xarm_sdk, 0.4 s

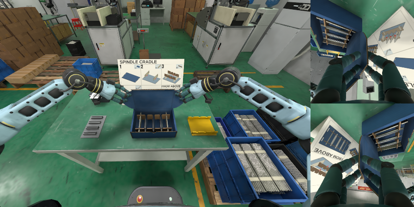R 531 -128 185, 33 62 -71, -88 47 0, 0, tips 19 -10 130, 19 5 128, -19 9 130, -19 -6 129. L 526 149 186, 35 -61 -71, 87 50 1, 8, tips 18 13 132, 19 -11 131, -19 -11 132, -19 11 131. Base. Head 0 47. Camera 134 0 552, 68 0 -73, 0 -100 0
right.set_servo_cartesian([530.6, -127.6, 185.4, -179.6, 44.6, -117.5])
right.set_gripper_position(0)
right.move_thumb(18.5, -9.5, 130.1)
right.move_index(18.6, 4.9, 128.2)
right.move_middle(-18.6, 9.3, 129.9)
right.move_ring(-18.6, -5.6, 128.5)
left.set_servo_cartesian([526.3, 149.0, 185.8, 179.5, 44.8, 119.4])
left.set_gripper_position(57)
left.move_thumb(18.3, 13.1, 132.0)
left.move_index(18.6, -10.6, 131.0)
left.move_middle(-18.6, -11.1, 131.7)
left.move_ring(-18.6, 10.8, 131.1)
base.move(0.0, 0.0, 0.0)
head.move(-0.1, 46.9)

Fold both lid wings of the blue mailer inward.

right.set_servo_cartesian([519.9, -122.1, 186.0, -179.7, 44.8, -137.1])
right.move_thumb(18.6, -0.3, 125.6)
right.move_index(18.6, -2.1, 125.3)
right.move_middle(-18.6, -3.5, 124.0)
right.move_ring(-18.6, 2.1, 124.8)
left.set_servo_cartesian([516.7, 142.0, 185.0, 180.4, 44.9, 139.2])
left.set_gripper_position(0)
left.move_thumb(19.2, 8.2, 130.0)
left.move_index(18.6, -11.1, 130.5)
left.move_middle(-18.6, -10.2, 131.5)
left.move_ring(-18.6, 11.3, 130.6)
base.move(-0.2, 0.0, 0.0)
